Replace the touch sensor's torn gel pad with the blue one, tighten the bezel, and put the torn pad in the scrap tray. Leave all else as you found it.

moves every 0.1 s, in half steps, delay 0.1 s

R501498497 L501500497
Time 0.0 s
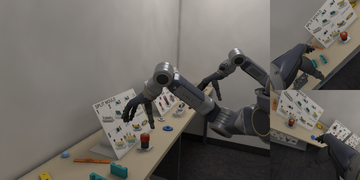C513 R592571512500600500426500567096t515488623i521606624m504606625r487607622l472604602e678560508 L502580445500600500574500433096t515512623i521394624m504394625r487393622l472396602e579574430

R501496496 L501496497
R501488496e498488501 L501486496e498488501
R499474498e498476501 L499476496e498476501
R499464498e498466501 L499466496e500466500
R501456496e496460501 L501456497e498458501
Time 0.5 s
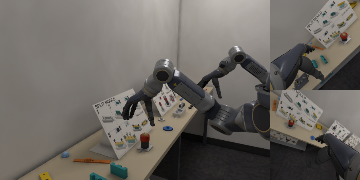C513 R592567512500600500426500567096t515488623i521606624m504606625r487607622l472604602e678555508 L502575445500600500574500433096t515512623i521394624m504394625r487393622l472396602e579569431

R501446496e497454503 L501446497e494452502
R501450497e496454501 L501452496e496456501
R501458497e498460501 L499460496e500460500
R501460496e500462500 L499462498e500460500
R499458496e498460501 L501458497e500460500
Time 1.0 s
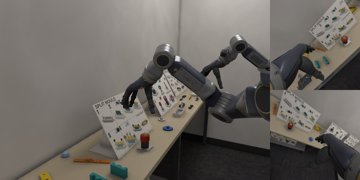C513 R592555512500600500426500567096t515488623i521606624m504606625r487607622l472604602e678545508 L502563445500600500574500433096t515512623i521394624m504394625r487393622l472396602e579560431

R499456498e498458501 L501456496e498460501
R501460497e500460500 L501460496e500460500
R501460496e500462500 L501460497e500460500
R501460496e498462501 L501462497e500462500
R501462496e498464501 L499464496e499464498
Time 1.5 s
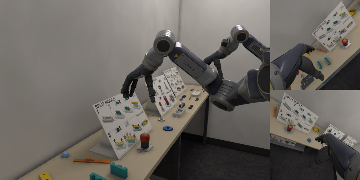C513 R592544512500600500426500567096t515488623i521606624m504606625r487607622l472604602e678534508 L502552445500600500574500433096t515512623i521394624m504394625r487393622l472396602e579548431

R501458496e498460501 L499458496e497460499
R499458496e500458500 L501456496e500458500
R499458498e498458501 L501458497e500458500
R501456497e498460501 L501458497e500458500
R501456497e498460501 L501458496e500458500
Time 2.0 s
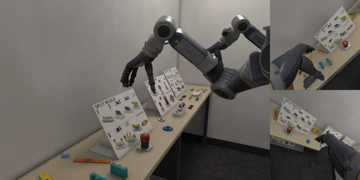C513 R592533512500600500426500567096t515488623i521606624m504606625r487607622l472604602e678523508 L502541445500600500574500433096t515512623i521394624m504394625r487393622l472396602e579537431

R501458496e500460500 L501460496e500460500
R501464496e500464500 L499464496e499464498
R501474496e501470497 L499474496e503470497
R501486496 L501486496
hold
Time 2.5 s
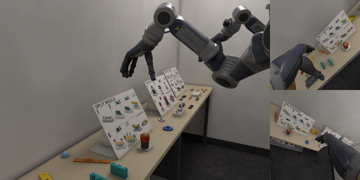C513 R592524512500600500426500567096t515488623i521606624m504606625r487607622l472604602e678513508 L502532445500600500574500433096t515512623i521394624m504394625r487393622l472396602e579527430

hold
R499496498
hold
hold
B502501497
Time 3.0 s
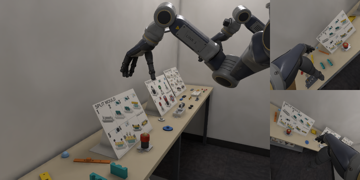C513 R592524512500600500426500567096t515488623i521606624m504606625r487607622l472604602e678513508 L502532445500600500574500433096t515512623i521394624m504394625r487393622l472396602e579527430

B508504487
B518509473
B527514459
B535517447
B541520438
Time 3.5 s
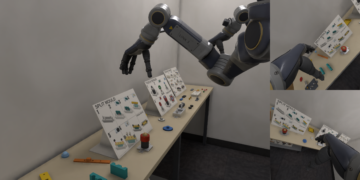C513 R596524519500600500434500575096t515488623i521606624m504606625r487607622l472604602e680512505 L498532463500600500566500425096t515512623i521394624m504394625r487393622l472396602e573527440

B546522432
B548522428
B548522427
B547521429
B544520434
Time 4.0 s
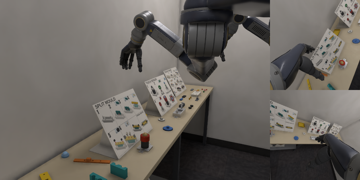C513 R605524534500600500457500590096t515488623i521606624m504606625r487607622l472604602e684513497 L496532507500600500543500410096t515512623i521394624m504394625r487393622l472396602e563527463

B538518442
B530515453
B522511465
B513507479
hold
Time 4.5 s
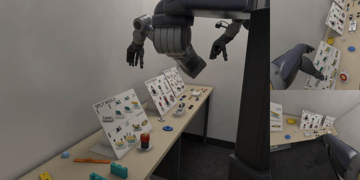C513 R613524542500600499472500596096t515488623i521606624m504606625r487607622l472604602e685513492 L501532532500600499528499404096t515512623i521394624m504394625r487393622l472396602e560527478

hold
hold
hold
hold
hold
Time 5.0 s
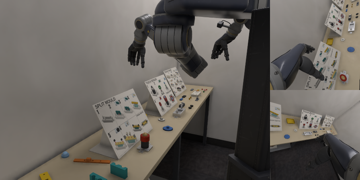C513 R614524541500600500472500596096t515488623i521606624m504606625r487607622l472604602e685513493 L502532531500600500528500404096t515512623i521394624m504394625r487393622l472396602e560527478

hold
Li501500500r500513502l500503502
Li502500500m501500500r500546492l502524507
Li502500500m502500500r502561468l506556494
R499498496 Lr503548450l507560465
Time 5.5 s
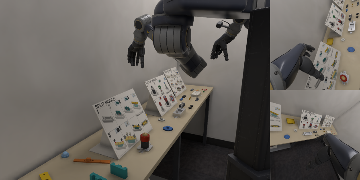C513 R614524541500600500472500596096t515488623i521606624m504606625r487607622l472604602e685513493 L502532531500600500528500404096t515512623i522395624m505394625r487427619l473412609e560527479

Lr502520455l504537454
Lr501504476l501508468
Lr500500492l500499486
Lr500500498
Lr500500499l501500498
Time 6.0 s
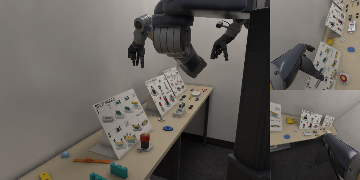C513 R614524541500600500472500596096t515488623i521606624m504606625r487607622l472604602e685513493 L502532532500600500528500404096t515512623i523394624m506394625r490460567l478461562e560527479

Ri501500500r500487501l500497502 Ll501500498
Ri502500500m501500500r500460494l502476507
Ri502500500m502500500r502439468l506444494 Ll500500499
Rm502500500r503450451l507440465
Rr502476457l504463454
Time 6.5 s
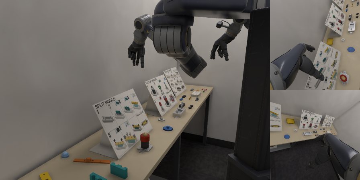C513 R614524541500600500472500596096t515488623i523605624m506606625r489544592l477547595e685513493 L502532532500600500528500404096t515512623i523394624m506394625r490460566l479461560e560527479

Rr501495479l501492468
Rl500501486
Rt500501501i500497501m500498500r500501495l501501494 Lt500498501i501503501m500502500
Rt500510501i500487501m500490500r500501495 L501516491500502500500t500490501i500513501m500510500
Rt500512501i500486501m500488500 L503542486500506500500t500489501i500514501m500512500
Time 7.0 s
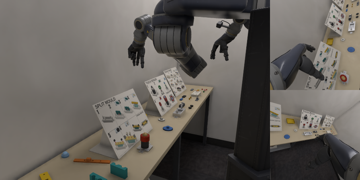C513 R614524541500600500472500596095t515491624i523600626m506603625r490540567l479539560e685512493 L502533531500600500528500404095t515509624i524400626m506397625r490460566l479461560e560528478

Rt500515501i501489500m500488500 L503570480502524499500t500486501i500511500m500512500
Rt500513500i501490500m500488500 L506590475502546499500t500497501i500499500m500501500
Rt500513500i500489500m500488500 L507604472500562500500t500485501i500506501m500507500r500499498l500500499e480554473
Rt500506500i500496500m500490500 L506610470500574500500t500497500i500503500m500505500r500499500l501500500e471552479
Rt500505500i500496500m500495500 L508610469500582500500t500501499i500502499e457552482
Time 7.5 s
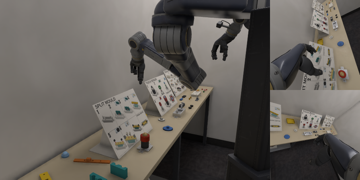C513 R614524541500600500472500596058t515510624i524583626m506585625r490540566l479539559e685512493 L504555526500600500490500400068t515493626i523411626m506409625r490460565l478461559e558539472

Rt500505500 L508610469500588500500t500502499i500498499m500502500e447550483
Rt500499500i500499500m500499500 L508610469499594498500t501485499i500506500m500509499r500500498l500499498e441544485
Rt500505500i500497500m500496500 L508610469499596498500t500501500i500501500m501500500r500501500l499500500e440538486
Rt500499500i500499500m500499500 L507610472502594499500t500504500l500500501e441534485
L509610471502592499500r500500501e446528486
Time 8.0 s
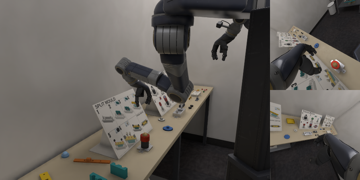C513 R614524541500600500472500596049t515515624i524579626m506579625r490540566l479539559e685513493 L507589518500600500413500450064t515492625i523413625m507414625r490460566l478461559e542554466

Ri500501500 L508608469500588500500m500498500e451522488
L508604469500580500500e458516490
L506586476502570499500
L506566481502560499500
L502538489500538500500
